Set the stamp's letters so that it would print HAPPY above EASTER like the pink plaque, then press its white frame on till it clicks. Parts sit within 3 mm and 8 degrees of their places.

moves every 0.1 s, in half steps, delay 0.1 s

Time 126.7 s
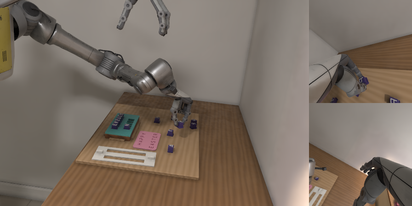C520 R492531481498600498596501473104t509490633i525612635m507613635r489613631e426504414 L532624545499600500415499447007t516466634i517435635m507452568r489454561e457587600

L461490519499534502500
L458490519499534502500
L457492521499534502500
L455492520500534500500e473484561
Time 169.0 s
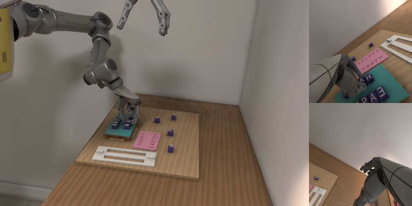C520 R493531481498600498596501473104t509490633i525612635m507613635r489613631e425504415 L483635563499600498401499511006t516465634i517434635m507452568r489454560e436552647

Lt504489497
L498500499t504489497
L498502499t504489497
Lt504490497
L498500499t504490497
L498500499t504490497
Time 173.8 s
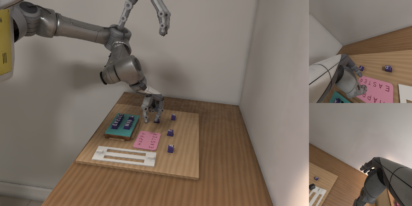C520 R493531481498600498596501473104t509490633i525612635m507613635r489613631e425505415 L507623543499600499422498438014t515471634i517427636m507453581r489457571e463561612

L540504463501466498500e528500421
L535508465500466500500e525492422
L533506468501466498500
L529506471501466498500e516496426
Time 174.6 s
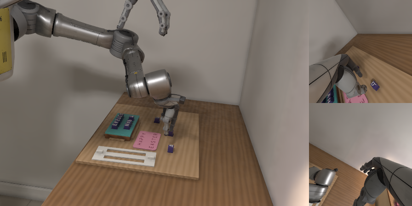C520 R493531480498600498596501473104t509490633i525612635m507613635r489613631e426504415 L523627529499600499464499407014t515471634i517427636m507453581r489457571e472560582

L507524492501474498500
L503528495501482498500
L500526496500490500500
L499522497
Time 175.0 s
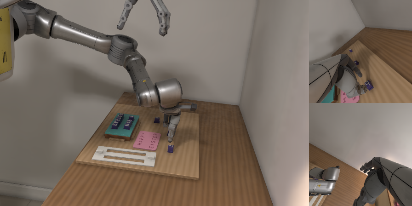C520 R493531480498600498596501473104t509490633i525612635m507613635r489613631e426504415 L526633527499600499483499401014t515471634i517427636m507453581r489457571e471565573

L497512501
hold
L497498501
hold
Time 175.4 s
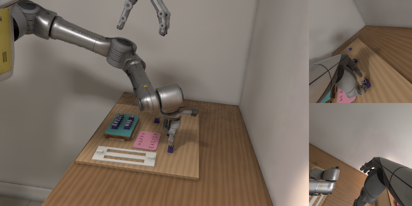C520 R492531480498600498596501473104t509490633i525612635m507613635r489613631e425504415 L526636526499600499485499401014t515471634i517427636m507453581r489457571e471567571

hold
L497504501e502498492
L497508501
L498508499
L498508499
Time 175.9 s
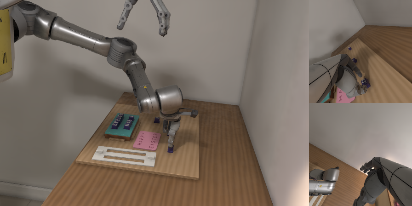C520 R493531480498600498596502473104t509490633i525612635m507613635r489613631e425505415 L526637526499600499484499401014t515471634i517427636m507453581r489457571e471566571

L496510500
L497508501
L497508501
L497508501
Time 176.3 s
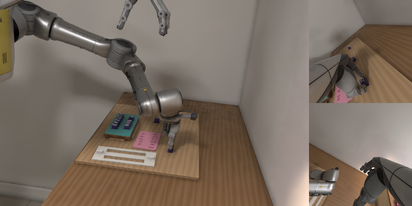C520 R492531480498600498596501473104t509490633i525612635m507613635r489613631e425505415 L526640526499600499485499401014t515471634i517427636m507453581r489457571e470568570

L497508501
L497506501
hold
hold
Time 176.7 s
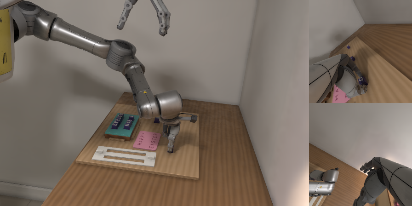C520 R493531480498600498596501473104t509490633i525612635m507613635r489613631e425505415 L526642526499600499485499401014t515471634i517427636m507453581r489457571e470569570

hold
hold
hold
L496498502
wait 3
Lt501497500i500503500
Lt501495500i500505500
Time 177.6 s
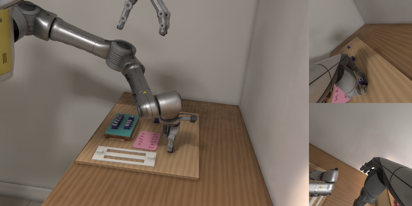C520 R492531480498600498596501473104t509490633i525612635m507613635r489613631e425505415 L526642527499600499485499401014t515471634i517427636m507453581r489457571e470569570

Lt501495500i500505500
Lt501495500i500506500
Lt501496500i501506500
Lt500497499i500504499m500500499
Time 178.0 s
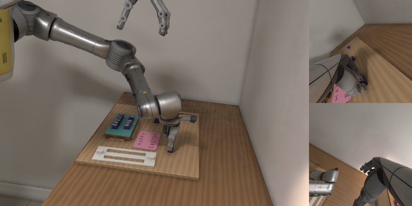C520 R492531480498600498596501473104t509490633i525612635m507613635r489613631e425505415 L526642527499600499485499401007t516466635i517432636m507453581r489457571e470569570

Lt500492497i501508497m500500497r500500498
Lt501488496i502511496m500500496r500500497
Lt501488496r500500497
Lt501488497i502511497m500500497r500500497
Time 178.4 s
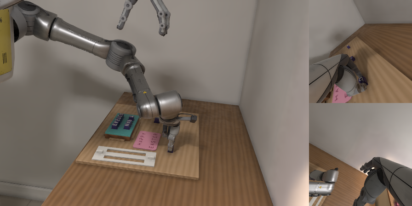C520 R493531480498600498596501473104t509490633i525612635m507613635r489613631e425505415 L526642527499600499484499401006t516465634i517434635m507453578r489457570e470569570

Lt501488497m500500497r500500497
Lt501489497m500500497r500500497
Lt501489497i501512496m500500497r500500497
L497492501
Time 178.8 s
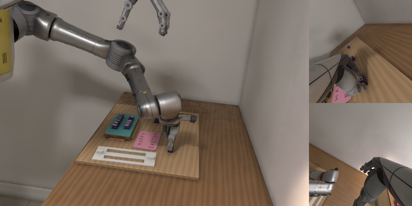C520 R492531480498600498596501473104t509490633i525612635m507613635r489613631e425505415 L526642527499600499484499401005t516465634i517433636m507453574r489457566e470569570

L496482500t501489497m500500497r500499497
L495468501e503480499
L492452505t501489497m500500497r500499498
L490446508500504500500
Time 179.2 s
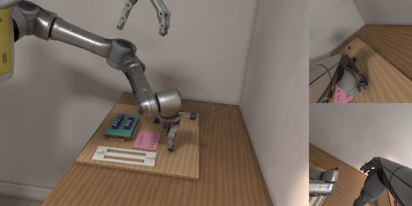C520 R493531480498600498596502473104t509490633i525612635m507613635r489613631e425504415 L526639527499600499485499401006t516465634i517434635m507452571r489456562e471567571

L488454516500516500500t501489497m500499497r500499499
L484464523500526500500t501489497
L477472526500530500500t501488497r500499499
L473476530500532500500t501488497r500499499
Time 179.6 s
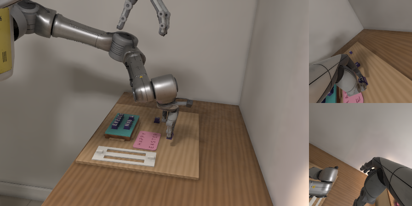C520 R492531480498600498596501473104t509490633i525612635m507613635r489613631e426504415 L523629530500600499474499403006t516465634i517434635m507452568r489455561e471561580

L470478535499532502500t501488497
L465478540499532502500t501488497e491474567
L461480542500534500500t501488496
L457484544502534501500t501488496
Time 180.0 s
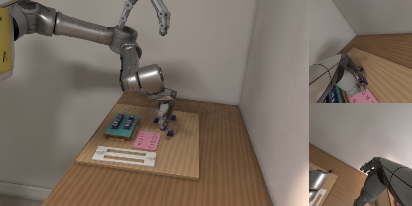C520 R493531480498600498596502473104t509490633i525612635m507613635r489613631e426504415 L517624537499600499451499413006t516465634i517434635m507451568r489454560e470556596

L455488548501532503500t501488496
L457488549499532502500t501489497
L454490550500532500500t501489497
L452494550500532500500t501489497
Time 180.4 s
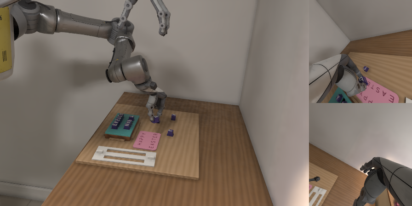C520 R493531481498600498596501473104t509490633i525612635m507613635r489613631e426504414 L508621548499600499431499428006t516465634i517434635m507451568r489454560e464552613

L454494547499532502500t501488497e462476568
L457494544499532502500t501488497
L463496543500532500500t501488497
L465498540500532500500t501488497
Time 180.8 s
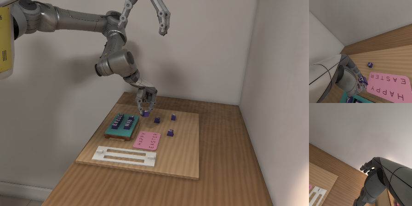C520 R492531481498600498596501473104t509490633i525612635m507613635r489613631e426504414 L498620558499600500415499447006t516465634i517434635m507451568r489454560e455547629

L466500538499532502500t501488497
L468500534499532502500t501488497
L473500530500534500500t501488496
L476504525500534500500t501488496
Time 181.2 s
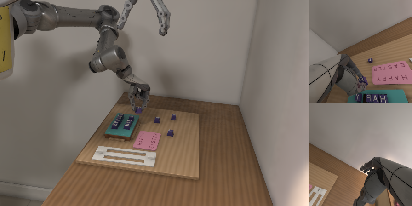C520 R493531481498600498596502473104t509490633i525612635m507613635r489613631e426504414 L491621567499600500405499470006t516465634i517434635m507451568r489454560e444542641

L478506522500532500500t501488496
L482506519500532500500t501489497
L486506515498532499500t501489497
L488512512498530499500t501489497
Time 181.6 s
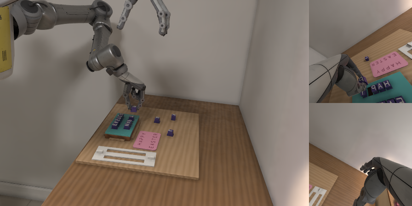C520 R493531481498600498596501473104t509490633i525612635m507613635r489613631e426504414 L487622572499600501400499495006t516465634i517434635m507451568r489454560e435538649

L489522510499520502500t501488497e487494511
L491528507499512502500t501488497
L493528503t501488497
L495524501t501488497
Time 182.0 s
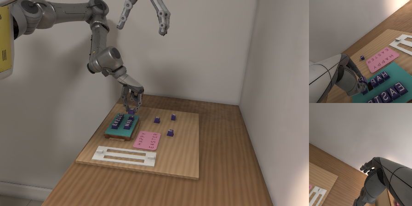C520 R492531481498600498596501473104t509490633i525612635m507613635r489613631e426504414 L485627574499600501401498511006t516465634i517434635m507451568r489454560e431537652

Lt500488497
Lt500488496
Lt500488496
Lt500488496
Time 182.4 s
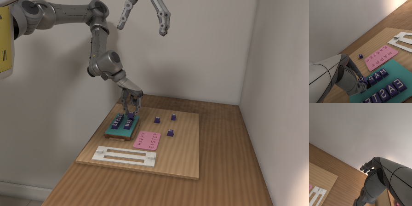C520 R493531481498600498596501473104t509490633i525612635m507613635r489613631e426504414 L484630575498600501401498512006t516465634i517434635m507451568r489454560e431539652

Lt500489497
Lt500489497
L499498497t500488497
Lt500488497
Lt500488497
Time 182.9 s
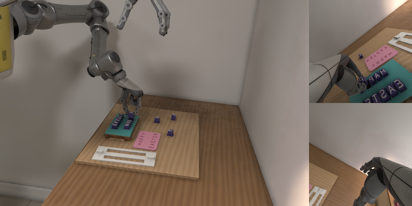C520 R493531481498600498596501473104t509490633i525612635m507613635r489613631e426504414 L485630574498600500401498512006t516465634i517434635m507451568r489454560e431539652

Lt500488497
Lt500488496
Lt500488496
L497504501t500488496
L495510501t500489497
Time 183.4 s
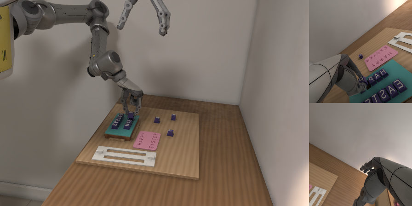C520 R493531481498600498596501473104t509490633i525612635m507613635r489613631e426504414 L485630574498600501401498512006t516465634i517434635m507451568r489454560e431539652

L495512501500502500500t500488497
L496512500t500488497
L497512498t500488497i502511497
L497510498t500488497
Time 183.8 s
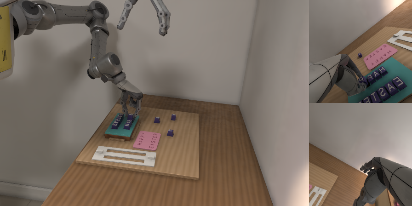C520 R493531481498600498596501473104t509490633i525612635m507613635r489613631e426504414 L484633575498600501401498512006t516465634i517434635m507451568r489454560e431541652

L498506499t500488496
Lt500489496
Lt500489496
Lt500489497
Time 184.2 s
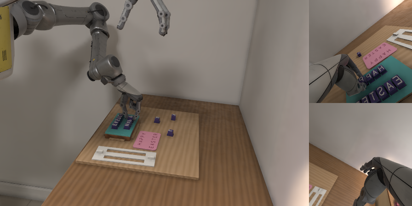C520 R493531481498600498596501473104t509490633i525612635m507613635r489613631e426504414 L484635575498600501401498512006t516465634i517434636m507451568r489454560e431542651

Lt500489497
L497498498t500489497
Lt500489497
L497500498t500489497
Lt500489497
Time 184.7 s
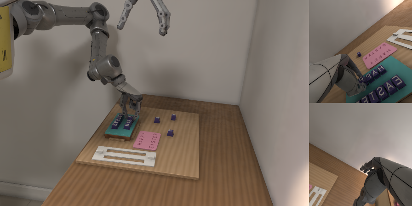C520 R493531481498600498596501473104t509490633i525612635m507613635r489613631e426504414 L484635575498600500401498512006t516465634i517434636m507451568r489454560e431542651

L498500499t500489497
L498500499t500489497
L497502498t500489497
Lt500488497
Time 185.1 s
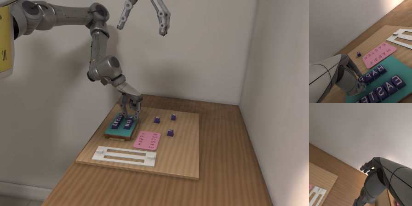C520 R493531481498600498596501473104t509490633i525612635m507613635r489613631e426504414 L484635575498600500401498512006t516465634i517434636m507452568r489454560e431542651

L497502498t500488497
Lt500488497
L498498499t500489497
Lt500489497
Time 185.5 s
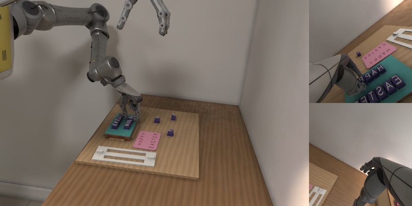C520 R492531481498600498596501473104t509490633i525612635m507613635r489613631e426504414 L484636575498600500401498512006t516464634i517433636m507452568r489454560e432543651

Lt500489497
Lt500489497
Lt500489497
Lt500489497
